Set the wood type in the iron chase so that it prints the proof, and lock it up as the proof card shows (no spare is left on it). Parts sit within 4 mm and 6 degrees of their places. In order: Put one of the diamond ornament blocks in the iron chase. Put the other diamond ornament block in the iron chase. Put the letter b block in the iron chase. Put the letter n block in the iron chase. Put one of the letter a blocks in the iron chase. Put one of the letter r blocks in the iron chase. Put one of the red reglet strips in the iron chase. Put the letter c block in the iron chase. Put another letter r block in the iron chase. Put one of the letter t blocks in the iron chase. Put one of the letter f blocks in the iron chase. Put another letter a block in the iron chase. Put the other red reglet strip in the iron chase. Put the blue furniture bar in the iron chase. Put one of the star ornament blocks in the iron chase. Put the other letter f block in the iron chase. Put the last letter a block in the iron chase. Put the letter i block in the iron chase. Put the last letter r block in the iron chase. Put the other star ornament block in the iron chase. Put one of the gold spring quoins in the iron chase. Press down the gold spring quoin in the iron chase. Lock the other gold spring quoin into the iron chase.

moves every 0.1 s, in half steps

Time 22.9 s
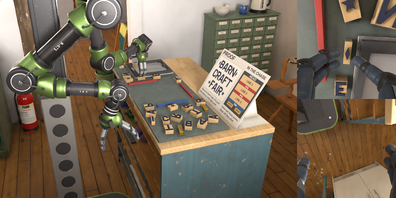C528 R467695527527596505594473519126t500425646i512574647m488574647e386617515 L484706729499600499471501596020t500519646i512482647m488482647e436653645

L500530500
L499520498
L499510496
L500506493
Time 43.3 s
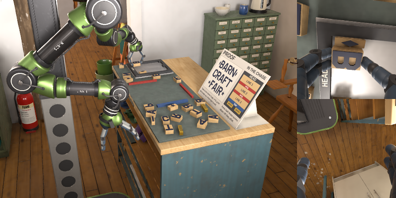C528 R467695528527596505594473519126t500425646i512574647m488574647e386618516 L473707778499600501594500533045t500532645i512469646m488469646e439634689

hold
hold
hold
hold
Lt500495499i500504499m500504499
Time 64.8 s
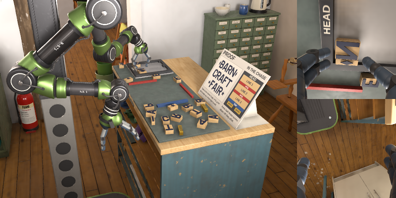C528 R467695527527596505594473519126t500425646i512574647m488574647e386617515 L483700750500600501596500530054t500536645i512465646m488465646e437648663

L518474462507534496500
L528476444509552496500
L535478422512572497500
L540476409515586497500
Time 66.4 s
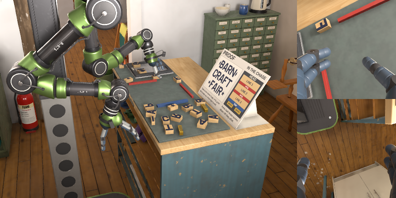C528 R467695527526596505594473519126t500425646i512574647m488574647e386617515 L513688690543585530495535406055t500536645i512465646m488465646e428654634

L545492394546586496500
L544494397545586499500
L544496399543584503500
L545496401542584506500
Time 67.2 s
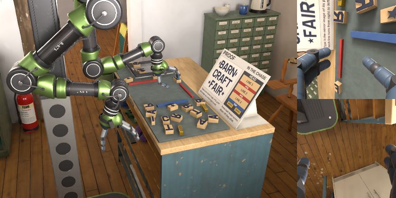C528 R467695527527596505594473519126t500425646i512574647m488574647e386617515 L530686653564576514426565485055t500536645i512465646m488465646e425655631

L551502399544582512500
L551504399542582513500
L551502402542582516500
L549504403542582520500
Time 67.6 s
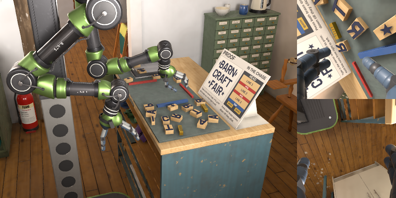C528 R467695527527596505594473519126t500425646i512574647m488574647e386617515 L539687636562579503427556538055t500536645i512465646m488465646e433654631

L548506402541584526500
L548510399540586529500
L550516398540588531500
L553520398538590532500
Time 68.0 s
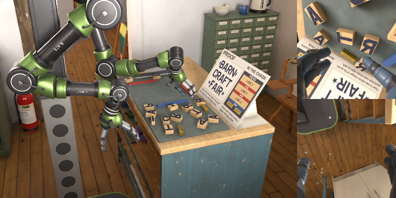C528 R467695527526596505594473519126t500425646i512574647m488574647e386617515 L547689619546588495451530581055t500536645i512465646m488465646e446652627

L554524400535590532500
L552526401534592530500
L552528401530594528500
L548528406526590528500
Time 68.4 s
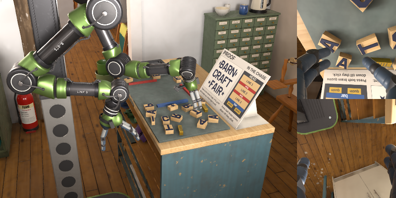C528 R467696527526596505594473519126t500425646i512574647m488574647e386617515 L556694602526596494498507600055t500536645i512465646m488465646e460647619

L543530417521580529500
L534530432518564531500
L525530450514546532500
L515524468509528528500
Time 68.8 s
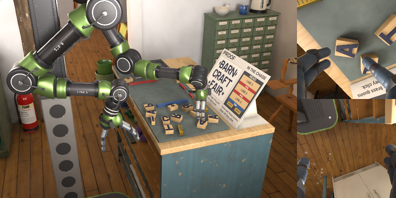C528 R467696527526596506594473519126t500425646i512574647m488574647e386617515 L561700590505600498534500594055t500536645i512465646m488465646e472640611

L505516485505514518500
L499506496
L497500499
hold
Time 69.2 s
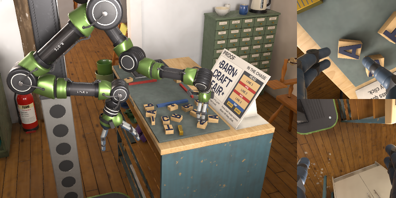C528 R467696527526596506594473519126t500425646i512574647m488574647e386617515 L562701589499600500537500593055t500536645i512465646m488465646e477636608

hold
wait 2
L498500504
L496500505
hold
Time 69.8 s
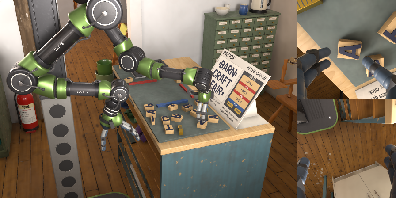C528 R467696527526596506594473519126t500425646i512574647m488574647e386617515 L562701589500600500537500593055t500536645i512465646m488465646e477636608

hold
hold
L502504506500502500500t500502500i500498500m500498500
L504510509500504500500
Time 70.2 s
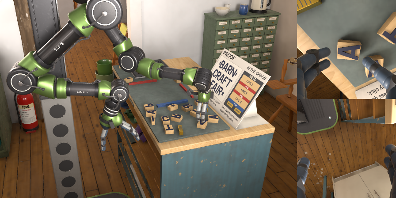C528 R467696527526596506594473519126t500425646i512574647m488574647e386617515 L562702590500600500538500593056t500537645i512464646m488464646e477636608

L503518508
L499526506
L498532501
L500536500
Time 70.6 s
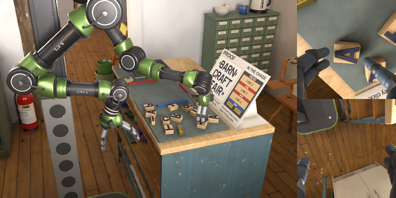C528 R467696527526596506594473519126t500425646i512574647m488574647e386617515 L562707591499600500539500592058t500538645i512463646m488463646e477636609

L500532500
L498524501
L498514501
L498508501
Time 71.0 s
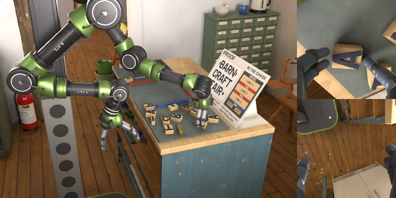C528 R467696527526596506594473519126t500425646i512574647m488574647e386617515 L562711591499600500539500592058t500538645i512463646m488463646e478635608

hold
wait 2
Lt500495500i500505500m500505500
hold
Lt500495500i500505500m500505500
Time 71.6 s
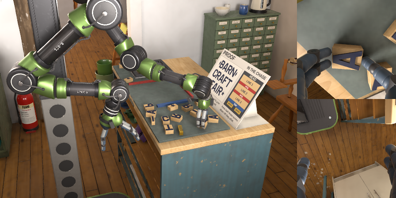C528 R467696527526596506594473519126t500425646i512574647m488574647e386617515 L562711590500600500539500592050t500534645i512467646m488467646e479635608

Lt500495500i500505500m500505500
Lt500495500i500505500m500505500
Lt500499500i500501500m500501500
Lt500495499i500504499m500504499
Lt500490498i500507499m500507499
L497494502t500489497i500508498m500508498
L497486502t500488497i500509498m500509498
L495472503
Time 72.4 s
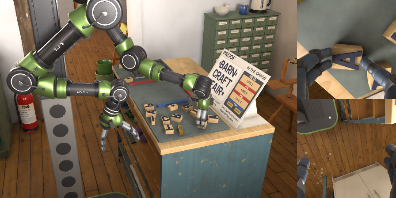C528 R467696527526596506594473519126t500425646i512574647m488574647e386617515 L562710591500600500539500592045t500531645i512469646m488469646e478635608

L495456503
L493448507499496496500
L490452514497490488500
L484460527493478478500
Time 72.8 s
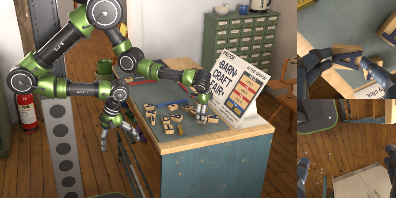C528 R467696527526596506594473519126t500425646i512574647m488574647e386617515 L561703592502600499537500593045t500531645i512469646m488469646e475638610

L475466545490462473500
L465468566485444469500
L454466590482426469500
L448466606477412469500
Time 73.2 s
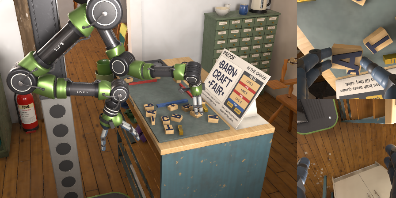C528 R467696527526596506594473519126t500425646i512574647m488574647e386618515 L558698599518598495515502599045t500531645i512469646m488469646e463646617

L442466612475406469500
L439468612470406469500
L439468612470408469500
L439472612467408469500
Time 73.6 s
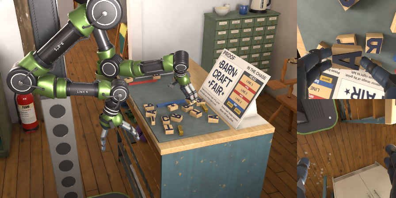C528 R467696527526596506594473519126t500425646i512574647m488574647e386618516 L548691620541591496458523588045t500531645i512469646m488469646e449651626

L438476610466410467500
L437480611465412468500
L438484610463414469500
L441488611462414472500
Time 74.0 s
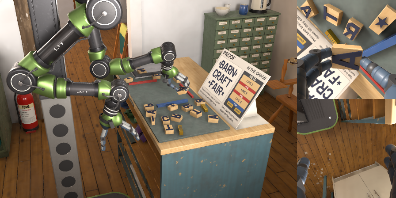C528 R467695527526596506594473519126t500425646i512574647m488574647e386617516 L538687640558581504428549549045t500531645i512469646m488469646e435654631

L446494610463414476500
L447496609462416482500
L450498610461416485500
L450496610460418486500
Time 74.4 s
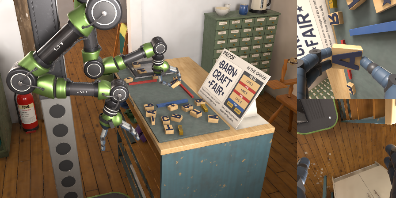C528 R467695527527596506594473519126t500425646i512574647m488574647e386617515 L529686659563576517423564497045t500531645i512469646m488469646e426655631

L447496609460418486500
L446496607460418486500
L446496607461416488500
L447498609461416488500
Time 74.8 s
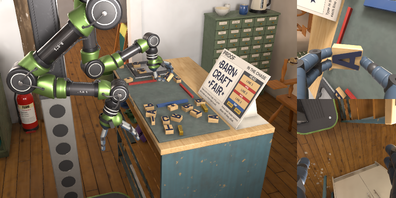C528 R467695527527596506594473519126t500425646i512574647m488574647e386617515 L520686678558576528443563447045t500531645i512469646m488469646e425655631

L448500611462416486500
L449504612462416489500
L447506612458414491500
L448506613456414495500
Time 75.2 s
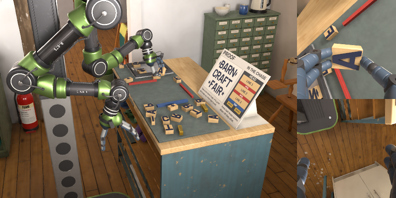C528 R467695527527596506594473519126t500425646i512574647m488574647e386617515 L511687697547581536482549414045t500531645i512469646m488469646e429654634

L447508612454412499500
L447510612455410501500
L447510612455410501500
L447510612457408500500
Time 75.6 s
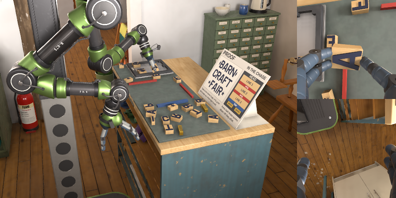C528 R467695527527596506594473519126t500425646i512574647m488574647e386617516 L502689717529590532531523408045t500531645i512469646m488469646e434653644

L449510612460406498500
L448512611463406498500
L448516611466406499500
L448520611468404499500
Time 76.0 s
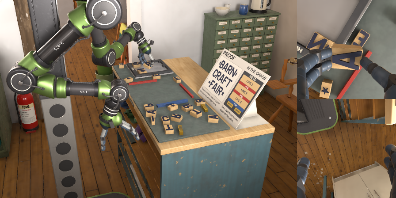C528 R467695527527596505594473519126t500425646i512574647m488574647e386617516 L493691736514597522576504435045t500531645i512469646m488469646e437650657

L448522611471402500500
L448522611474402500500
L450520610478402500500
L454520602482410502500
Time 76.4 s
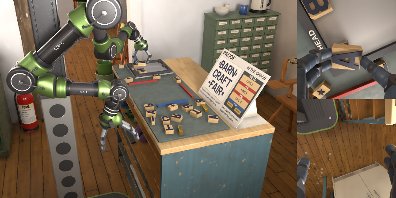C528 R467695528527596505594473519126t500425646i512574647m488574647e386617516 L484696755505599509599497487045t500531645i512469646m488469646e438645670

L460520589485422503500
L469520569488440503500
L478520546491458504500
L486516526495474503500
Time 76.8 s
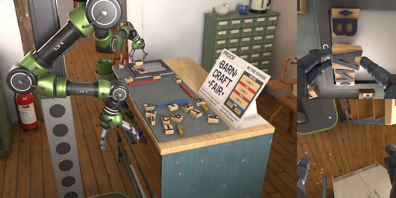C528 R467695528527596505594473519126t500425646i512574647m488574647e386617516 L478699768501600501596499527045t500531645i512469646m488469646e438640679

hold
hold
hold
hold
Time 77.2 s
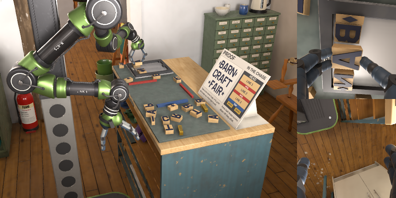C528 R467695528526596505594473519126t500425646i512574647m488574647e386618516 L477701770500600500595500532045t500531645i512469646m488469646e438640680

hold
hold
L501498497
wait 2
L498502494499500503500
L496508491
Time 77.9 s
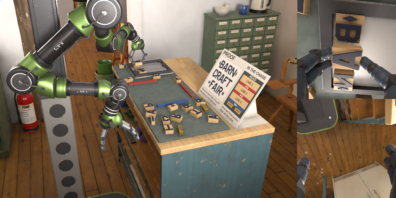C528 R467695528527596505594473519126t500425646i512574647m488574647e386618516 L477701769499600500595501532045t500531645i512469646m488469646e438640680

L497518492t500490498i500510498m500510498
L498524494
L498528497
L499526498
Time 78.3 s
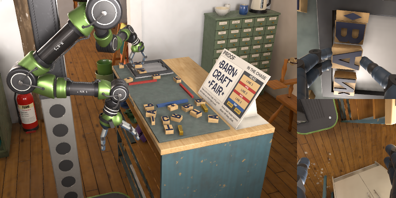C528 R467695528527596505594473519126t500425646i512574647m488574647e386618516 L476706768499600500595501532045t500531645i512469646m488469646e438640680

L498522501
L498516504
hold
L498506501
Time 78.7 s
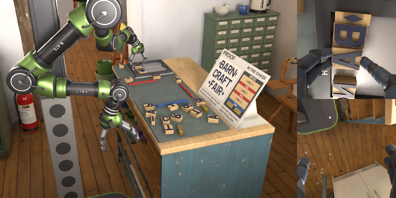C528 R467695527527596505594473519126t500425646i512574647m488574647e386617516 L476708769499600500595501532045t500531645i512469646m488469646e439639681

L499506498
hold
hold
L500500500500500500500
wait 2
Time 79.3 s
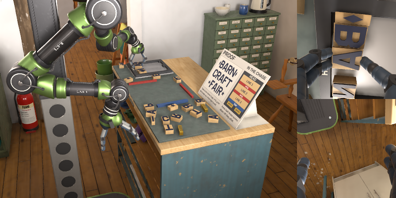C528 R467695527527596505594473519126t500425646i512574647m488574647e386618515 L476708769498600500595502532045t500532645i512469646m488469646e439639681

hold
hold
L501498497
L501498497500500500500
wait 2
Lt500491499i500507499m500507499
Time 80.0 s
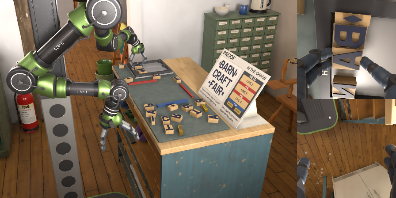C528 R467695528527596505594473519126t500425646i512574647m488574647e386617516 L476708769498600500595502532045t500532645i512469646m488469646e439639681

Lt500497500i500503500m500503500
L499498498t500501500i500499500m500499500
Lt500502500i500498500m500498500
Lt500503500i500497500m500497500
Li500497500m500497500
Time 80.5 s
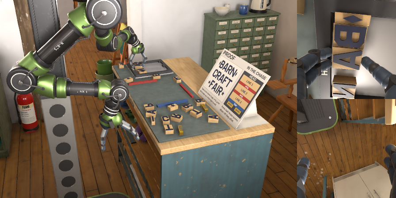C528 R467695527526596505594473519126t500425646i512574647m488574647e386618516 L476708769498600500595502532050t500534645i512467646m488467646e439639681

hold
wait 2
L499494498
L498486497502500499500
L498470497
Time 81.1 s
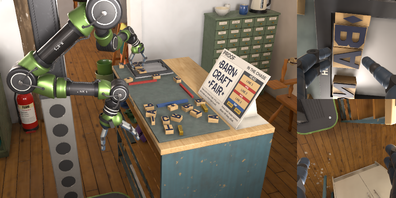C528 R467695528527596505594473519126t500425646i512574647m488574647e386618516 L476707769498600500595502532053t500536646i512465646m488465646e439639681

L499456498502502499500t500501500i500499500m500499500
L501452497506508498500
L502456499509516496500
L501462497517530496500
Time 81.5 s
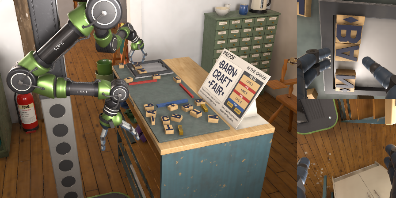C528 R467695527527596505594473519126t500425646i512574647m488574647e386618516 L476700769499600503596500528054t500536645i512465646m488465646e438640679

L498464497521546496500
L497466492526568500500
L498468489528586503500
L503468483529598507500
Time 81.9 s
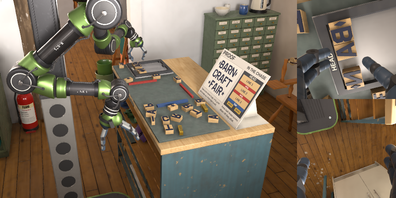C528 R467695527527596505594473519126t500425646i512574647m488574647e386618516 L476694769504599517600498493055t500536645i512465646m488465646e436642677

L506470477531602511500
L510472467534602516500
L511476459538602518500
L514480455542600520500
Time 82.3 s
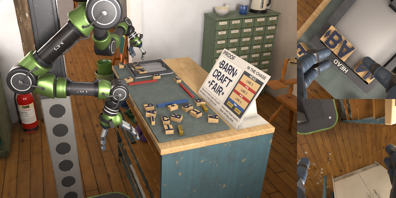C528 R467695528527596505594473519126t500425646i512574647m488574647e386618516 L477690765510594532578513439055t500536645i512465646m488465646e437643674

L515482454544598524500
L512486453548594529500
L514486452548592533500
L514488455547590536500
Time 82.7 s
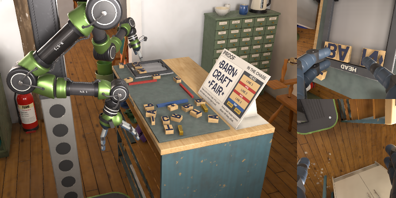C528 R467695527527596505594473519126t500425646i512574647m488574647e386618515 L480687758520585549530542415055t500536645i512465646m488465646e437648665

L514490455548588540500
L514492455543586544500
L515492454539584548500
L515494457532584553500
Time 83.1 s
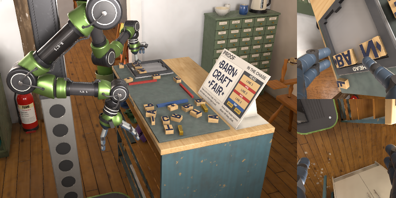C528 R467695527527596505594473519126t500425646i512574647m488574647e386617515 L482685751528576558474564428055t500536645i512465646m488465646e436651655

L515498457526584557500
L515500457518584560500
L516502458510584563500
L514506460503586563500
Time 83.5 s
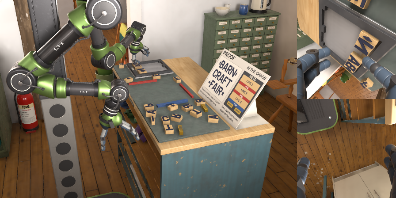C528 R467695527527596505594473519126t500425646i512574647m488574647e386617515 L485685744530579553425554462055t500536645i512465646m488465646e437652650

L515508461499588563500
L515510461496592560500
L517510460494592557500
L516512458490584550500
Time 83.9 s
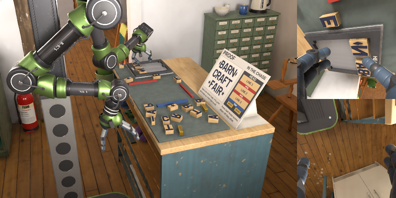C528 R467695527526596505594473519126t500425646i512574647m488574647e386617515 L488687737524590537403522509055t500536645i512465646m488465646e439652648

L514514460484572542500
L514520460480554532500
L514524460479536523500
L514526460479520519500
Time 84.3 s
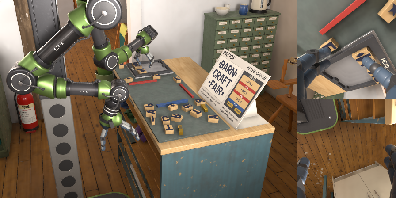C528 R467695527527596505594473519126t500425646i512574647m488574647e386617515 L490691730514597521409504542055t500536645i512465646m488465646e441652648

L515526461478510514500
L513526465478504514500
L512528471478500514500
L509528477480500513500
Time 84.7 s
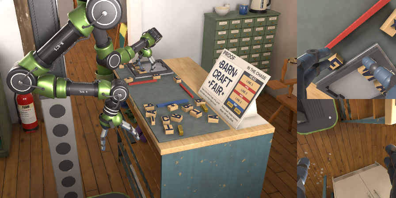C528 R467695527527596505594473519126t500425646i512574647m488574647e386617515 L492696723506600508411502546055t500536645i512465646m488465646e444651650

L507526486483500511500
L503518491488500508500
hold
hold
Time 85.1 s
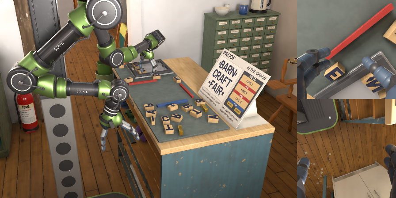C528 R467695527526596505594473519126t500425646i512574647m488574647e386617515 L493699721501600500411501545055t500536645i512465646m488465646e447649653

hold
hold
B500498500
B500493500
B500485500
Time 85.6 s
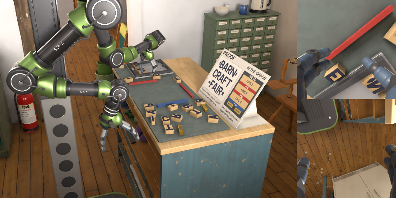C528 R467695527527596505594473519126t500425646i512574647m488574647e386617514 L493700721501600499411501545055t500536645i512465646m488465646e448649651

B500476500
B500467500
B500460500
B500453500
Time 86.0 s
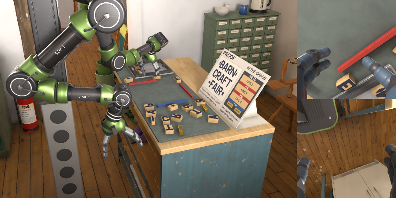C528 R471695514527596505594473519126t500425646i512574647m488574647e390618502 L497700707501600499411501545055t500536645i512465646m488465646e452650638

B500447499
B500442499
B500438500
B500435500
